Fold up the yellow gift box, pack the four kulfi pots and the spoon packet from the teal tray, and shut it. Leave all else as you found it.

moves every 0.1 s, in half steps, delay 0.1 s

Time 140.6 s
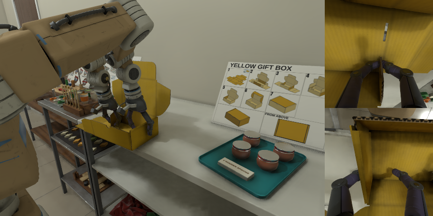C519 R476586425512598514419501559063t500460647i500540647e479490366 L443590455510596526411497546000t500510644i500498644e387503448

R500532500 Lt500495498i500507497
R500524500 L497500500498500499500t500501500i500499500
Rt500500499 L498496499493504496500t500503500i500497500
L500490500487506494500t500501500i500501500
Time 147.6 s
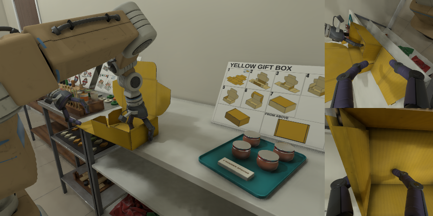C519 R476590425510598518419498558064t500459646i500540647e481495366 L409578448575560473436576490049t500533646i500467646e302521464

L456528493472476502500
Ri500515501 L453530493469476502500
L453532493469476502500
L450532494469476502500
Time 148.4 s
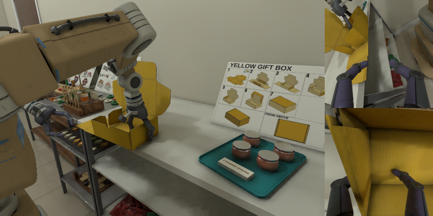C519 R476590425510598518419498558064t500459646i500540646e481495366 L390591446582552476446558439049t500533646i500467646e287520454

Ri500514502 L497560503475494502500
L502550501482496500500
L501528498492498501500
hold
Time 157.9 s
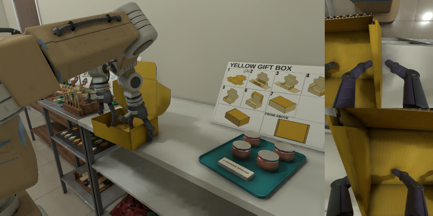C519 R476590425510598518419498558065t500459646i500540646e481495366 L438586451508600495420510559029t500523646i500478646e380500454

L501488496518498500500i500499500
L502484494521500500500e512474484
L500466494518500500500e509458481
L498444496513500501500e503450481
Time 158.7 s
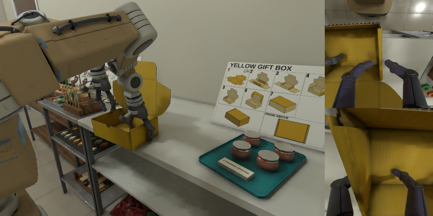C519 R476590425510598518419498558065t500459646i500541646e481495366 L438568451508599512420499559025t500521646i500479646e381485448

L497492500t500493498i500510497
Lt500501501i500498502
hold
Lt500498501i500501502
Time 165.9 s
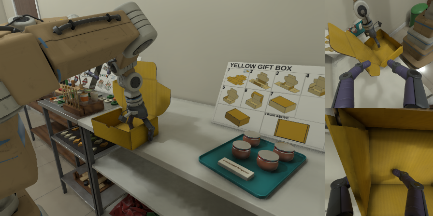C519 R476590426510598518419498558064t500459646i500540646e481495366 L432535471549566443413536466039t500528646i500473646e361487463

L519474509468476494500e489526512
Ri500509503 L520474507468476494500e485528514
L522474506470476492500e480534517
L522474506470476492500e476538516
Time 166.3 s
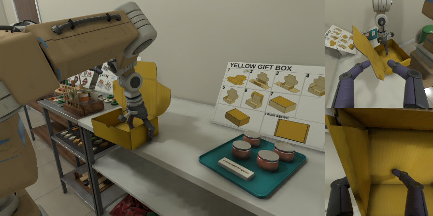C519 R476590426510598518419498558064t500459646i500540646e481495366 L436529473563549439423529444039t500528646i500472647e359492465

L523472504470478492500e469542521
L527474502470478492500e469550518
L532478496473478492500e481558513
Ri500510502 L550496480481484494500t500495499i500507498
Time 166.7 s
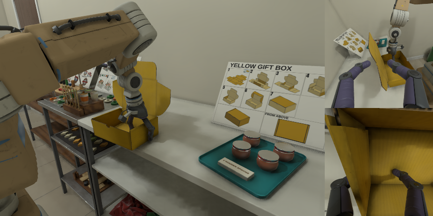C519 R476590426510598518419498558064t500459646i500540647e481495366 L441523474574533442434518427039t500528646i500472647e352501469

L564512463t500496500i500504500
L568518456t500492498i500512497
L555512461t500501501i500499501
L531506477t500501501i500498501
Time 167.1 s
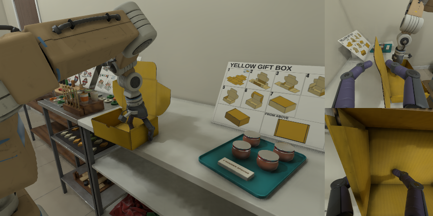C519 R476590426510598518419498558064t500459646i500540646e481495366 L453525469579526444440513421028t500523645i500478645e357510468

L509500489
hold
Lt500495500i500504500
L500500497
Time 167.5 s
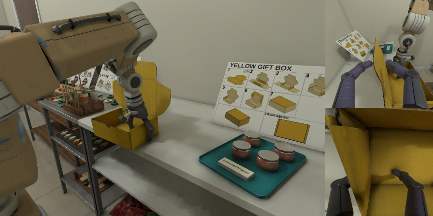C519 R476590426510598518419498558065t500459646i500540646e481495366 L457526466579526445440514421031t500524646i500477646e359511467

Lt500495500i500504500
Lt500495500i500504500
Lt500495500i500504500
Lt500495500i500504500
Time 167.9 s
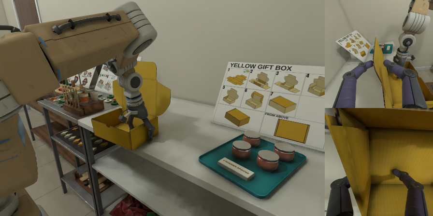C519 R476590426510598518419498558065t500459646i500540646e481495366 L457526466579526445440514421020t500518646i500481646e359511467

Lt500495500i500504500
Lt500495500i500504500
Lt500495500i500505500
Lt500495500i500505500
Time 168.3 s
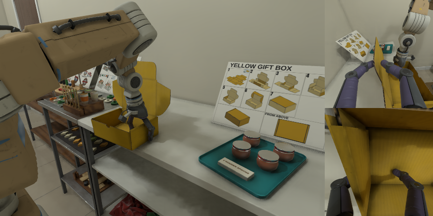C519 R476590426510598518419498558065t500459646i500540646e481495366 L457526466579526445440514421009t500511646i500486646e359511467

Lt500495500i500505500
Li500505500
Lt500495497i500509496
Lt500483490i500525486
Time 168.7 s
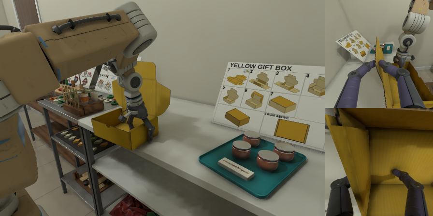C519 R476590426510598518419498558065t500459646i500540646e481495366 L457526466579526445440514421000t500507647i500490647e359511467

Lt500474482i500538473
Lt500472481i500540470
hold
L495498496507500495500
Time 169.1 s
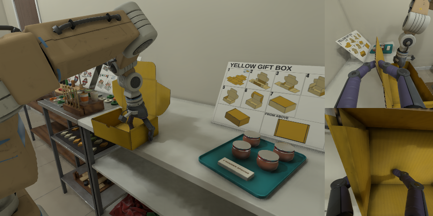C519 R476590426510598518419498558065t500459646i500540646e481495366 L457526466579526445440514421000t500505645i500492646e359512467

L494498495514500491500
L491498492520500483500
L491500489527500478500
L491500489531500477500
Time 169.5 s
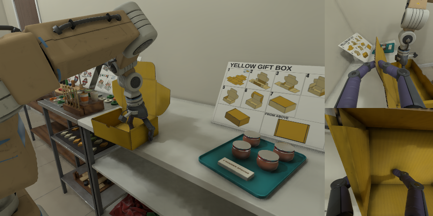C519 R476590426510598518419498558065t500459646i500541646e481495366 L457526465581525447442527423000t500504645i500492646e355515468

L491500489531500477500
L489502488532500475500
L489502488532500475500
L489504488532500475500
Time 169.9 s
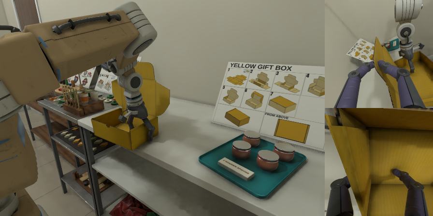C519 R476590426510598518419498559065t500459646i500541646e481495366 L455526463585522453449553432000t500505645i500491646e348523469

L489504488532500475500
Ri500508503 L491506489532502475500
L492508491532504475500
L492510493532504475500
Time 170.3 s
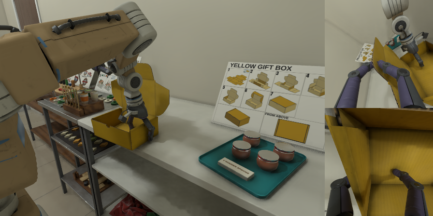C519 R476590426510598518419498559065t500459646i500540646e481495366 L453527461589517457460575447000t500505645i500491646e342529469

L492510493532504475500e476514497
L492512493532504475500
L492512493531504474500
L492512493531504474500
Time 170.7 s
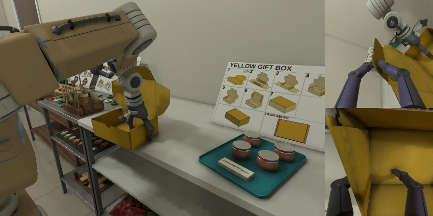C519 R476590426510598518419498559064t500459646i500540647e481495366 L452528459590511458473590466000t500504645i500491646e337532469

L492510493534504474500
L494510495532504475500
L494510495532506475500
L495510496532508475500t500473483i500541469
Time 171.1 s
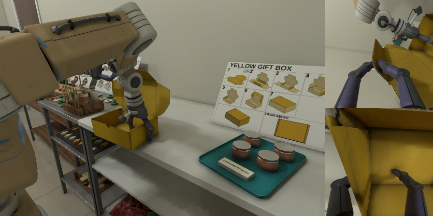C519 R476590426510598518419498559064t500459646i500540647e481495366 L451530458590504457489599487000t500505645i500491646e334536467

L497510497534510476500
Ri500509502 L497510497534510476500
R500520494 L497510497534510476500
L497510497535510478500
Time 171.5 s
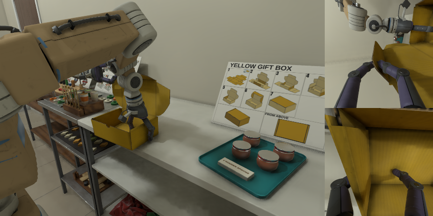C519 R476590426510598518419498559065t500459646i500540647e481495366 L450533457588500452506599510000t500505645i500491646e335536467

L498508499534510479500
L498508499533512478500
L498508499533512478500
L498506499534508479500
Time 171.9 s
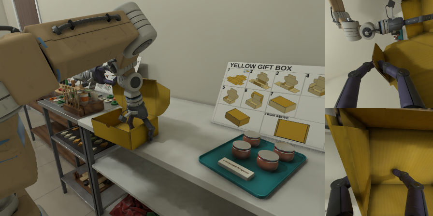C519 R476590426510598518419498558065t500459646i500541646e481495366 L450536456584499445521593531000t500505645i500491646e337535467

L500506500533506481500
L500506500530506481500
Ri500508503 L500506500529506482500
L500506500530506484500
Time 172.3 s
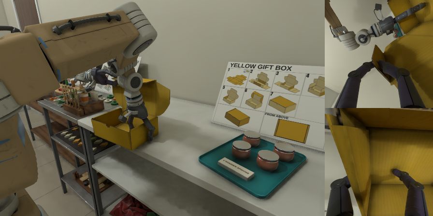C519 R476590426510598518419498558065t500459646i500541646e481495366 L450538456581500442534580548000t500505645i500491646e339533468

L500506500530504484500
L502506501531504482500
L502506501530506484500
Ri500508502 L502504501525506487500
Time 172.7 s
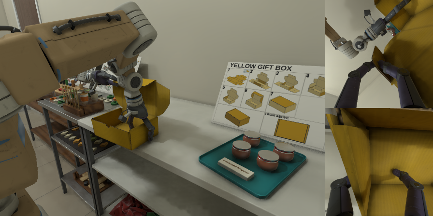C519 R476590426510598518419498559065t500459646i500541647e481495366 L450540457580503440544565562000t500505645i500491646e341531469

Ri500507502 L501502498520504489500
hold
hold
Ri500506502
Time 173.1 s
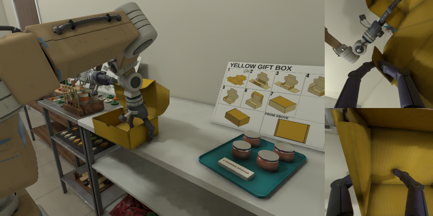C519 R476590426510598518419498559066t500459646i500541646e481495366 L450542457579504439549556567000t500506645i500491646e342529469

Ri500505502
hold
hold
hold
Ri500504503 L500494494
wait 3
L498492496499500502500
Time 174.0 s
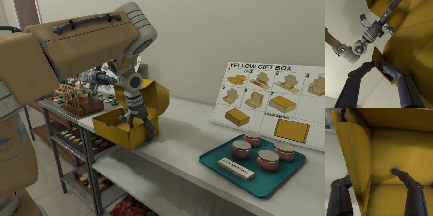C519 R476590426510598518419497559065t500459646i500541647e481495366 L450541457579504439549556567000t500506645i500491646e341530469

Ri500504502 L498490496491500508500t500478487i500534478
L500488494481498513500t500492496i500513494
L500488494473496516500t500501500i500499500
L498488493469496518500t500503500i500497500
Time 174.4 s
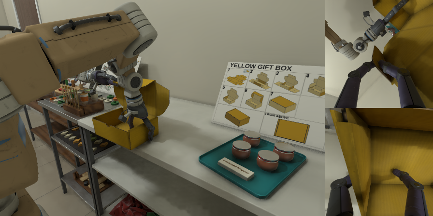C519 R476590426510598518419497559065t500459646i500541647e481495366 L450540457580502440543566561000t500507646i500490647e341530469

Ri500503502 L498490493467496519500t500500499i500500499
L498492493467494519500t500501500i500499500
L498492496466494521500t500508500i500495500
L498492496466492521500t500512500i500492500e487512497
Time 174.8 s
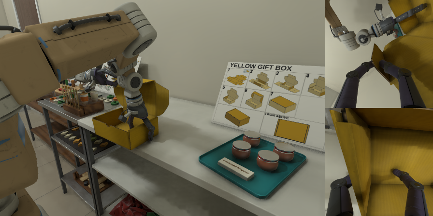C519 R476590426510598518419497559065t500459646i500541646e481495366 L450538456582499443531584544006t500509646i500486647e338534468

L498490496467492522500t500508500e486508498
L500490494467490522500t500506500i500492499e486508498
Ri500502503 L501488496469490521500t500505500i500491499
L500486497469490521500
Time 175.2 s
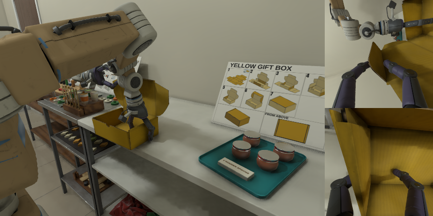C519 R476590426510598518419497559065t500459646i500541646e481495366 L450536456586499449514596523027t500520646i500477646e335536467

R499518489t500505500i500496502 L498488496467492522500t500505501i500492500
R508508485t500508499i500489499 L500488494469492521500i500498500
R516494479t500517497i500474495 L496488499469490521500t500503500
R525480474t500527492i500456486 L471484512472492520500i500502501
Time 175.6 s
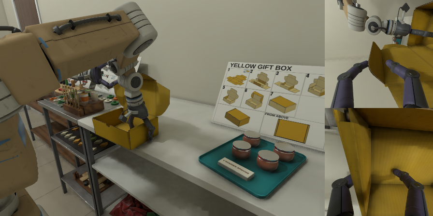C519 R477590425510598517419498559059t500464646i500540646e481495366 L450534456589502455498600500039t500526646i500470646e333537467

R525466477t500532488i500454479 L448482523474496517500t500502500i500503501
R516474485t500527489i500467483 L441486525480500514500t500501500
Rt500517495i500482494 L451490523486502509500i500502500
Rt500511498i500488498 L473496516500504503500
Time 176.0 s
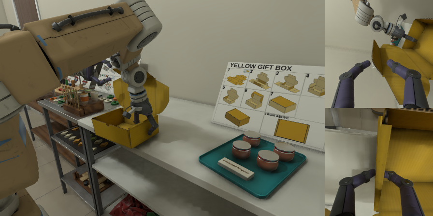C519 R481586422512598516419501559003t500487640i500507638e484491363 L440532461590505457486598483038t500527646i500472647e324536467

R503498497t500505500i500494500 L491498511511504496500
L499500510522508493500
R501498496t500510497i500489496 L498502514531510492500
L498502517535512491500
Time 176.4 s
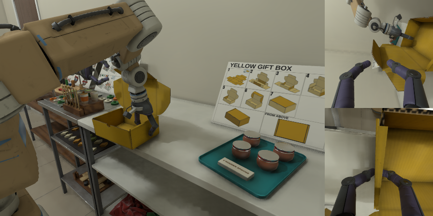C519 R482586422513598515419501559005t500486644i500508642e484491363 L437532465588507454488599493038t500527646i500473647e323533467

R498500496t500511496 L498502517538512490500t500501500i500499500
R501502496i500487495 L497502516536512489500
R501502496t500511496 L497502516535512491500
R504500501500506500500i500486494 L497502516536512492500
